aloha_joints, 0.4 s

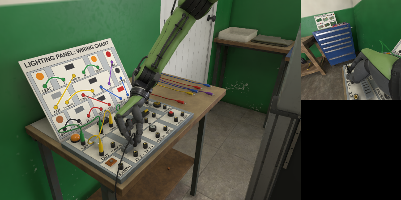R joints -41 46 65 33 100, 229 -466 901, 41 56 -72, 81 -59 0, 1, tips 14 35 124, 16 56 125, 7 45 63, -10 43 55. Torso joints 922. Camera 693 -148 1332, -77 -44 -47, -50 87 1
[-0.708, 0.809, 1.129, 0.573, 1.748, 0.01, 0.014, 0.035, 0.124, 0.016, 0.056, 0.125, 0.007, 0.045, 0.063, -0.010, 0.043, 0.055, 0.922]

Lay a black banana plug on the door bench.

[-0.730, 0.837, 1.150, 0.587, 1.753, 0.00, 0.020, 0.069, 0.108, 0.023, 0.024, 0.107, 0.007, 0.045, 0.062, -0.010, 0.043, 0.056, 0.922]
